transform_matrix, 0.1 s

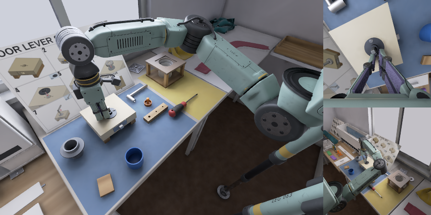R 674 310 86, 0 0 -100, -93 38 0, 8. Base. Camera 302 421 504, 44 -50 -75, -72 -69 4
matrix: -0.379 -0.925 0.001 0.674 -0.925 0.379 0.000 0.310 0.000 -0.001 -1.000 0.086; gripper: 0.008
base: 0.000 0.000 0.000

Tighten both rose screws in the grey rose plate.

matrix: -0.581 -0.814 0.001 0.675 -0.814 0.581 -0.001 0.309 0.000 -0.001 -1.000 0.086; gripper: 0.000
